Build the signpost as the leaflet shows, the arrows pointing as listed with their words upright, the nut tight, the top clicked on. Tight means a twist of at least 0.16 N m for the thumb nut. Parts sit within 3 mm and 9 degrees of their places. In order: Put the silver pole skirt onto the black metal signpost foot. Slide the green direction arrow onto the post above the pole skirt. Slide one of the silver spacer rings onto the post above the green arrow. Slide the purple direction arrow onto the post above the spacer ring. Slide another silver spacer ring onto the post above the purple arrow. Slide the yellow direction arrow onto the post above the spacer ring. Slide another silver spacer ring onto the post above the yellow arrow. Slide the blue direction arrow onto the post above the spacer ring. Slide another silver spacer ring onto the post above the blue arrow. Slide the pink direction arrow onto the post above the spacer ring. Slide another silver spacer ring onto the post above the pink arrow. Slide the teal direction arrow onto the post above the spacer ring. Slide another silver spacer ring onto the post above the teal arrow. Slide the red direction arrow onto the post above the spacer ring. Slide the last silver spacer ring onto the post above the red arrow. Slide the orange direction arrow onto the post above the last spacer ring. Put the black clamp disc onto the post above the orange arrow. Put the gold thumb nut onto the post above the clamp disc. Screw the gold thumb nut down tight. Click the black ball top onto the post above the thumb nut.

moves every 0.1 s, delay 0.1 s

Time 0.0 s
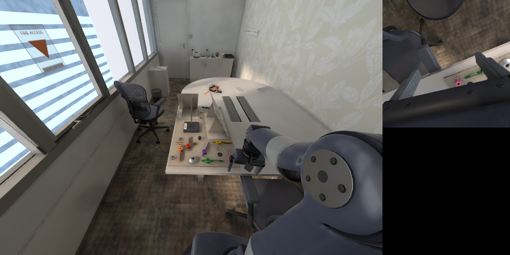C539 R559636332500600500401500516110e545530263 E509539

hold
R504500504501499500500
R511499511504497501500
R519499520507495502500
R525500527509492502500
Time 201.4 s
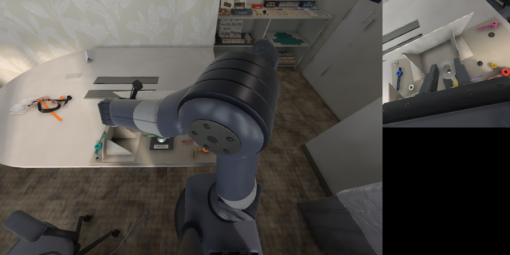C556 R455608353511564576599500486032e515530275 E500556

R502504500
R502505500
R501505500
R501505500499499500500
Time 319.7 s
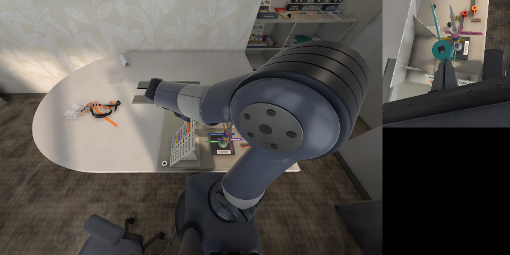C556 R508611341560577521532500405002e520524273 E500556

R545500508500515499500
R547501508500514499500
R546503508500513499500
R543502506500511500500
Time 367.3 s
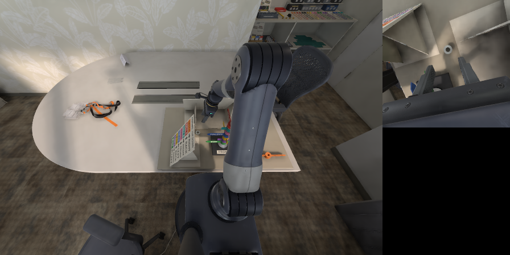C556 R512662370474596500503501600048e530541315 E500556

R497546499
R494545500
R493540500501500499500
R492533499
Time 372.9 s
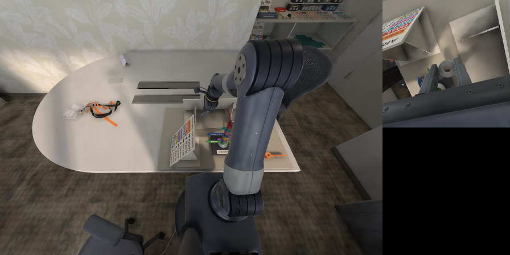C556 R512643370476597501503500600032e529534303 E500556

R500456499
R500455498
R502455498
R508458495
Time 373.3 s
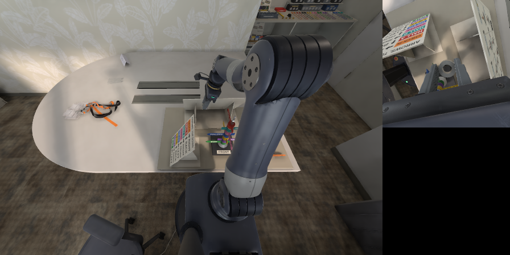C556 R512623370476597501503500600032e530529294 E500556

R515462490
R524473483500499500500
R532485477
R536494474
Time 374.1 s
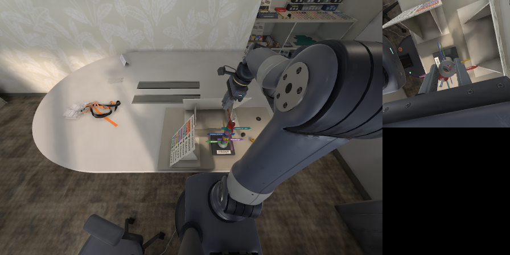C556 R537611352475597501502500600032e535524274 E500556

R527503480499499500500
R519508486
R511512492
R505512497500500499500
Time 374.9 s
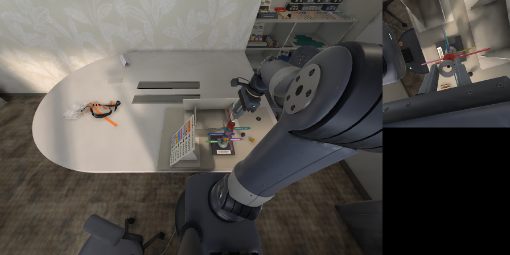C556 R546617345476597500501500600032e536523273 E500556

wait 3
R500500500
hold
hold
R501500500
R501502500
R501505500
R500506499
R500505499
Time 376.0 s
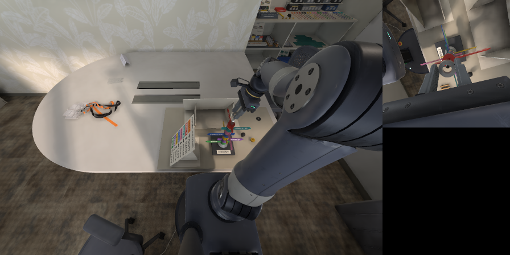C556 R546619345476597500501500600032e536524274 E500556

R500504500
R500504500500500501500
R500504500
R501503499
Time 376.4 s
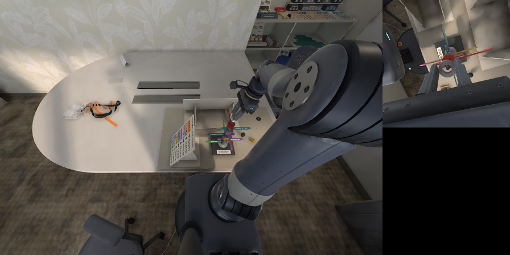C556 R546621345475597500501500600032e537524275 E500556

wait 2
R500499500
hold
R500501501
R499502501
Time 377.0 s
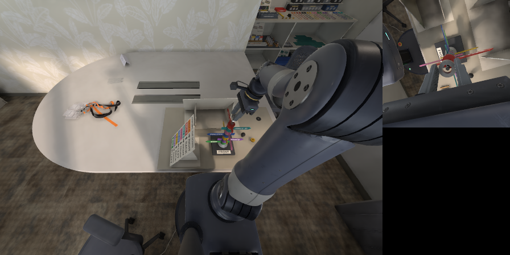C556 R546621345475597500501500600032e537524275 E500556

R499503501
R500505500
R501506499
R501505499
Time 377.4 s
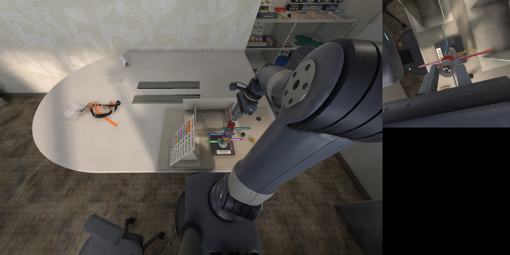C556 R546623346475597500501500600032e537524277 E500556

R500505499
R500505499
R500505500
R501505500
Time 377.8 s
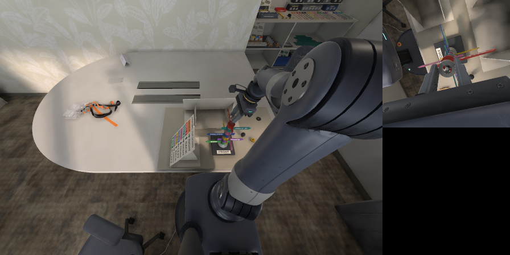C556 R546625346475597500501500600032e538524278 E500556

R501506500
R501506499
R500505499
R500505500
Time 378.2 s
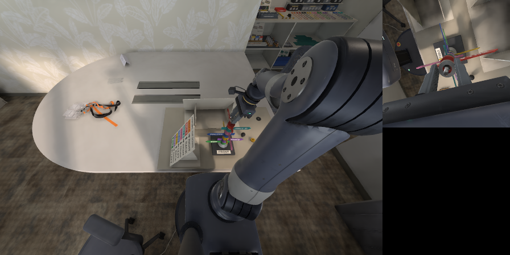C556 R546628346475597500501500600032e538525279 E500556

R500505500
R500505499
R500505499
R501506500
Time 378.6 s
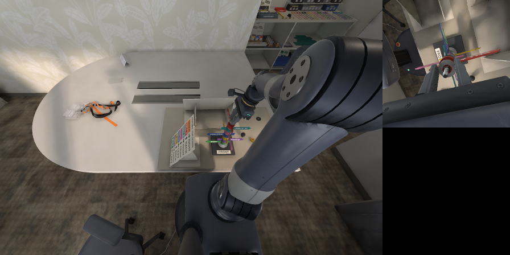C556 R546630346475597500501500600032e538525280 E500556

R501506500
R500505500
R500505500
R500505499
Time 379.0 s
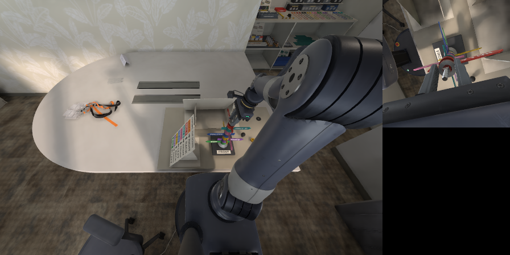C556 R546633346475597500501500600032e539525282 E500556

R500505499
R500504499
hold
R500500500
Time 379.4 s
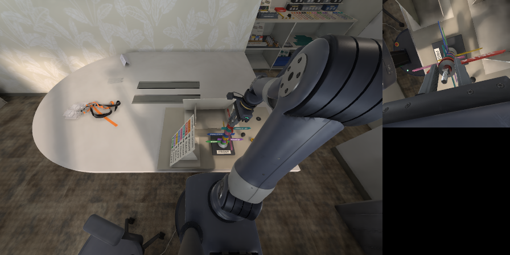C556 R546635346475597500501500600032e539526283 E500556

hold
hold
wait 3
R500500499500500500516
hold
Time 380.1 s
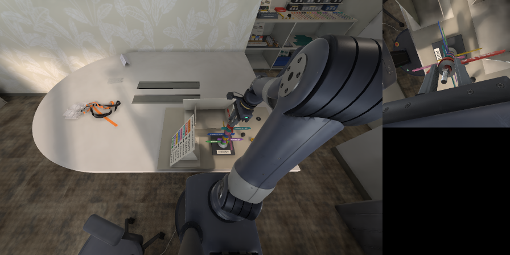C556 R546634346475597500501500600034e539526283 E500556

hold
hold
hold
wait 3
R502493500
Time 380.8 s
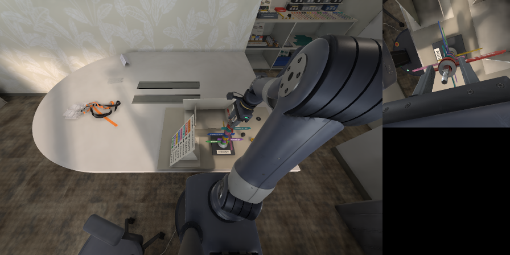C556 R546635346475597500501500600048e539526283 E500556

R504485500
R506476499
R509471499
R520469496501500499500
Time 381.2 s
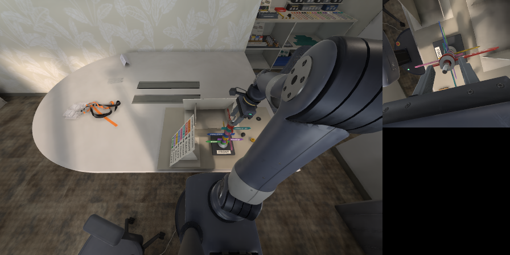C556 R548625345475597500501500600048e538524278 E500556

R531472494501500497500
R540482491501500496500
R545491488501500495500
R547498487501501494500
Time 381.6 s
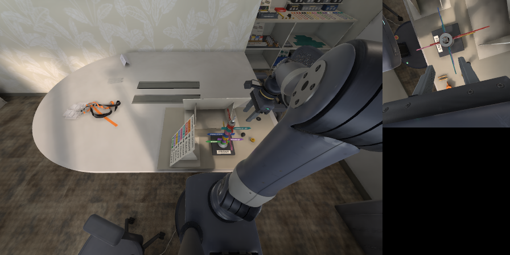C556 R564617342480598502501498600048e539524273 E500556

R547502487501501493504
R547505487500500493500
R548506487500499494500
R547508487499499494500
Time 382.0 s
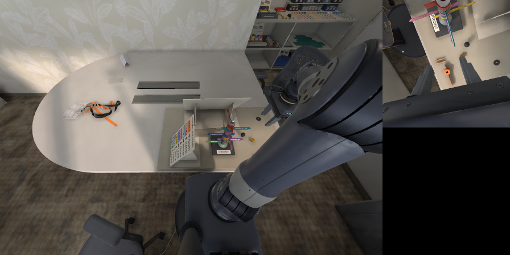C556 R585618336489599503501497600052e543524275 E500556

R545511487499500494500
R543518488499500494500
R539524489499500495500
R534531490499500496500
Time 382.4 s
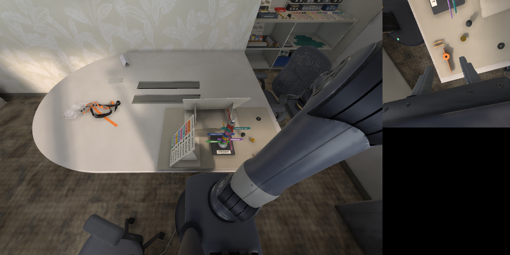C556 R603626331497600501501499600052e551527279 E500556

R528538491499500497500
R521543494499500497500
R515545496499500498504
R510546497
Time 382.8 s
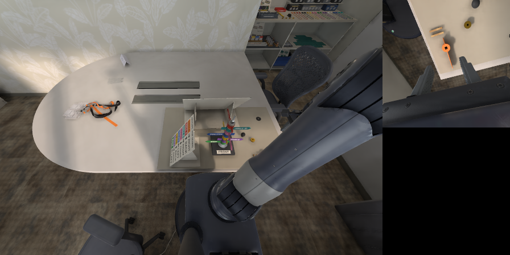C556 R613643328500600500501500600056e562532286 E500556

R507546498
R506546498
R505548497
R505546498
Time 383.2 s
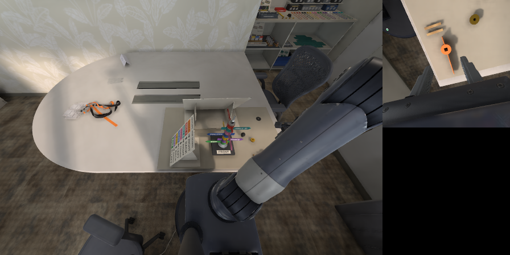C556 R616664327500600500501500600056e574540293 E500556

R505545498501500500503
R505539498
R504533497500500499496
R503527498
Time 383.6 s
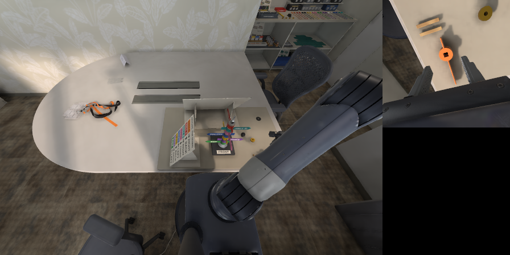C556 R618682326500600500501500600059e584551300 E500556

R503521499
R502515499501500500506
R501511499
R501505499
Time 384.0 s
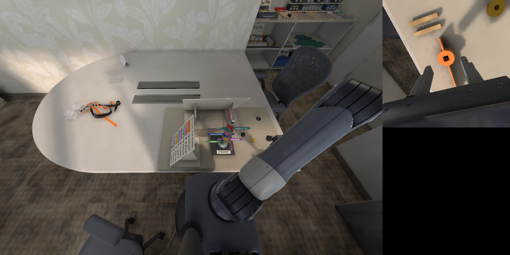C556 R619689325500600501501499600055e588556302 E500556

R500501499
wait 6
R499499500
hold
hold
hold
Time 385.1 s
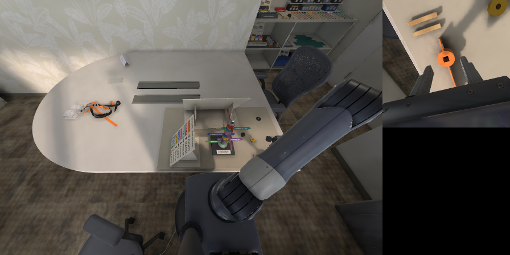C556 R619690325500600501501499600055e588556302 E500556

R499501499500500500497
R499503499
R499505500
R499506500
R499505500499499500496
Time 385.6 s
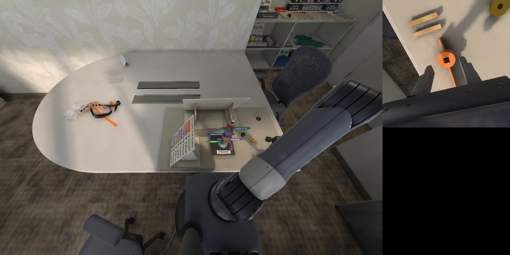C556 R619691325500600500501500600052e589557303 E500556

R499505500
R499505500
R499505499
R499505499
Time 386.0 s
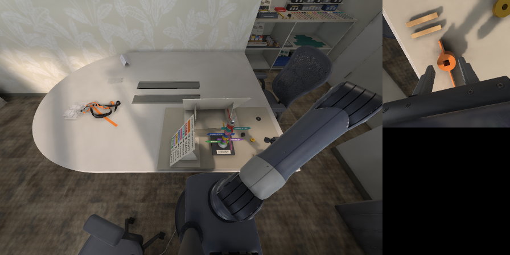C556 R619694325500600499500501600048e590559304 E500556

R499505500
R499505500
R499505500
R499505499
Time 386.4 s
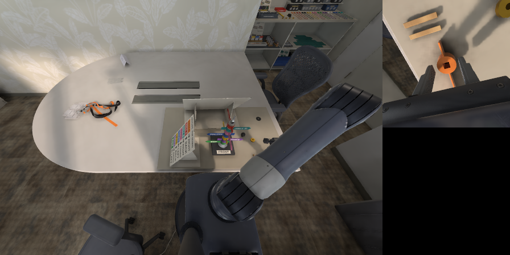C556 R618696325500600499500501600048e591561305 E500556

R499505500
R499505500
R500505500
R499504499
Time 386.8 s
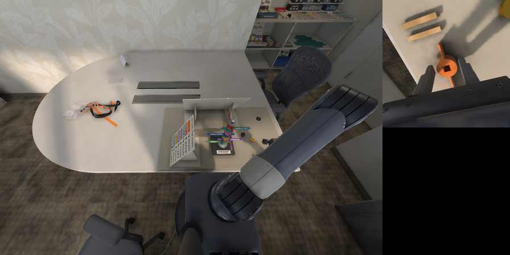C556 R618699325500600500500500600048e592563305 E500556

R499502499
hold
hold
R500499500500500500460
R500500500500500500460
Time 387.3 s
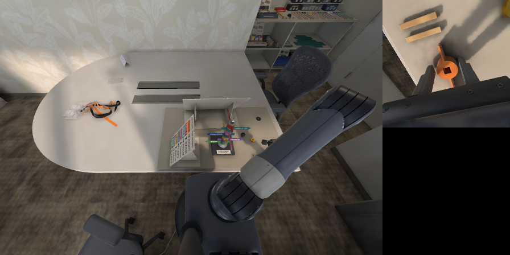C556 R618700325500600500500500600048e592563306 E500556

R500500500500500500460
R499499500500500500460
hold
hold
R500500499
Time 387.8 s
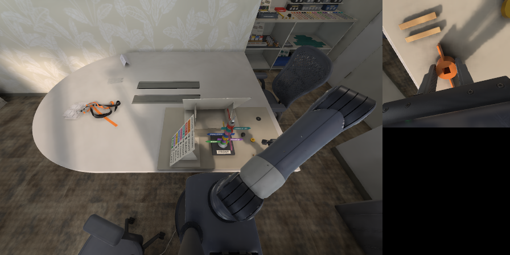C556 R618700325500600499500501600036e592563306 E500556

hold
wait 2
R500492500
R500484500
R499477500
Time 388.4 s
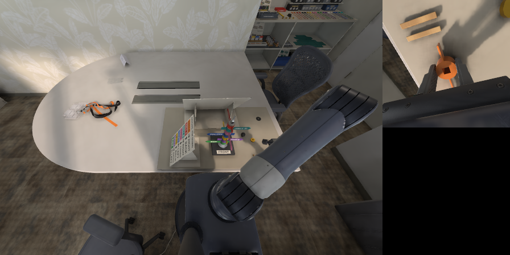C556 R624697327500600499500501600036e597561306 E500556

R498470500
R496462500
R494457501
R493455502
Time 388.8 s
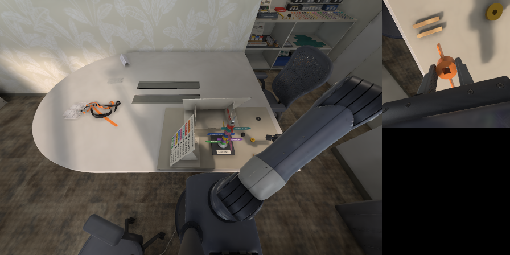C556 R617681326500600500500500600036e583550299 E500556

R492456502
R492455502
R491454503
R491457503
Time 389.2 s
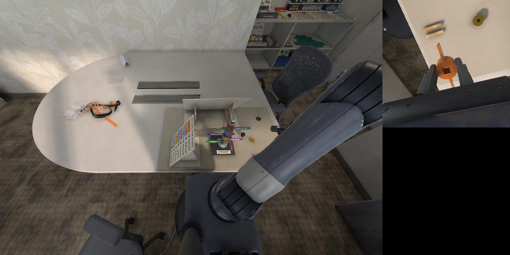C556 R614662327500600500500500600036e571538292 E500556

R490456503
R491456502
R491455502
R491455503500501500500
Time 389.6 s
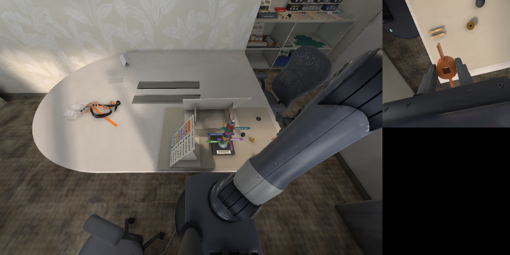C556 R610642328500600500500500600036e560531285 E500556

R488456503
R484460504
R479462506
R472467508
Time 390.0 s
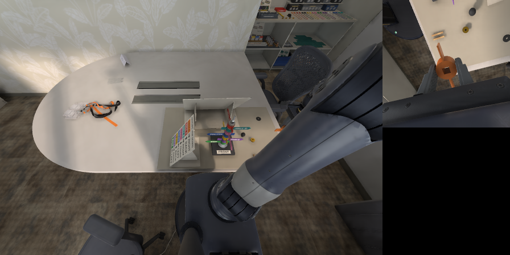C556 R603624330500600500501500600036e550526278 E500556

R466473509
R462480510
R459485510
R457492510
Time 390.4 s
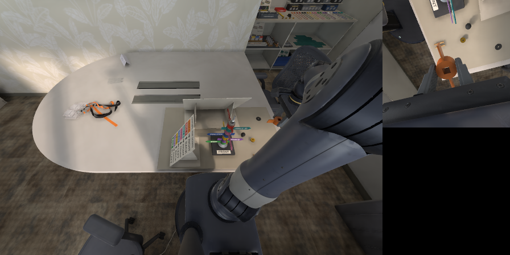C556 R587615335501600499501501600036e540524272 E500556

R456496511
R456498511
R456498511
R457499511
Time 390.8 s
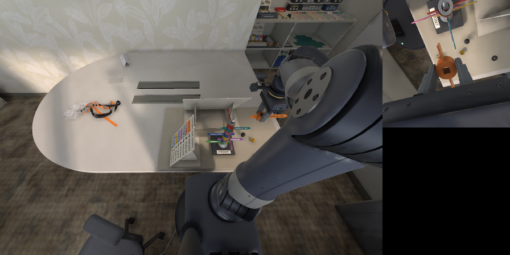C556 R568613340501600499501501600036e535523269 E500556

R458499512
R463499511
R468500509
R477504506
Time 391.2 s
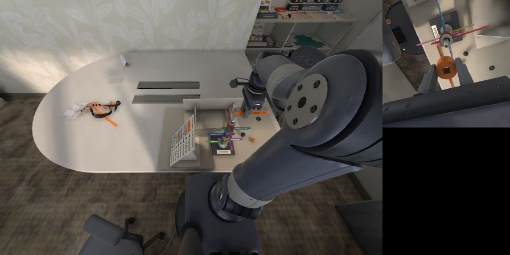C556 R551613344501600499501501600036e534523268 E500556

R484508504
R492510502
R498509501
hold
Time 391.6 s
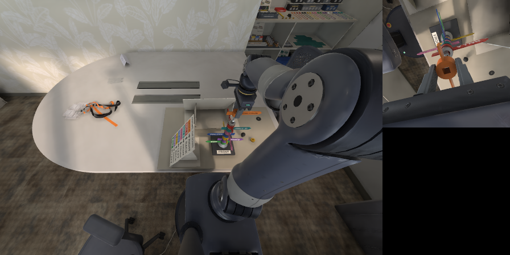C556 R547617346500600499501501600036e533523270 E500556

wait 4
R501500500
hold
hold
R501500499
hold
hold
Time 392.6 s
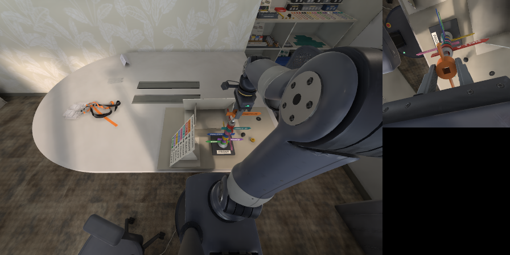C556 R547617346500600500501500600036e534523270 E500556

R500502500
R500504500
R500505499
R500506499
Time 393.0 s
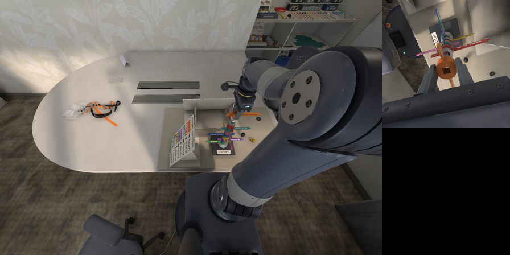C556 R547619346500600500501500600036e534523271 E500556

R500506500
R500505500
R500505499
R501505499
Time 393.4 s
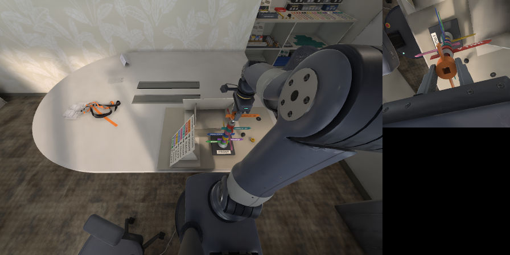C556 R547622345500600499501501600036e534523272 E500556

R501505500
R500505500
R500506500
R500504499
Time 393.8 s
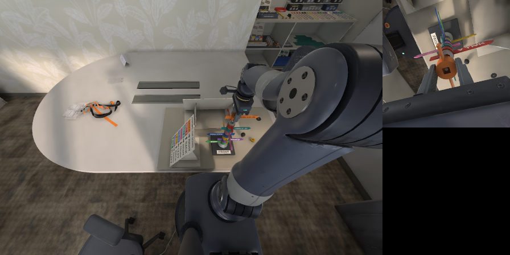C556 R547624346500600500501500600036e534524274 E500556

hold
hold
hold
R501500500
R501501501
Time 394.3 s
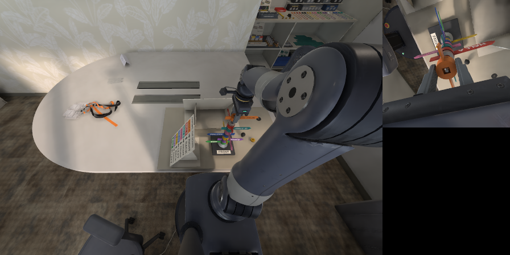C556 R547625345500600500501500600036e534524274 E500556

R501502501
R500504500
R500505499
R500505499
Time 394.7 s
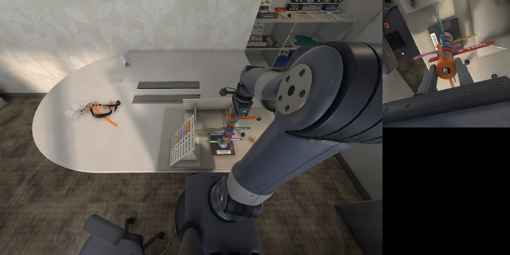C556 R547626346500600499501501600036e534524275 E500556

R501505500
R501505500
R500505499
R500505499
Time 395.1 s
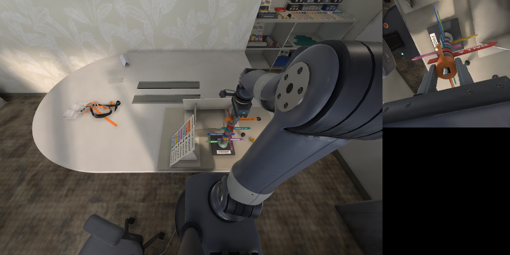C556 R547629346500600500501500600036e535524276 E500556

R500506500
R501506500
R500505499
R500505499
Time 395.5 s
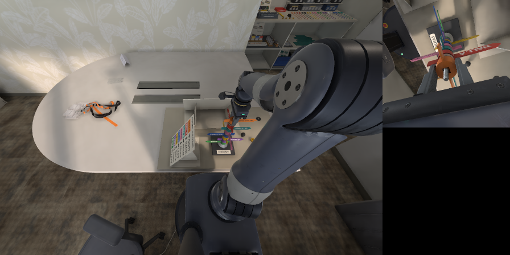C556 R547631346500600499501501600036e535524278 E500556

R500505500
R501503500
hold
R500500500
hold
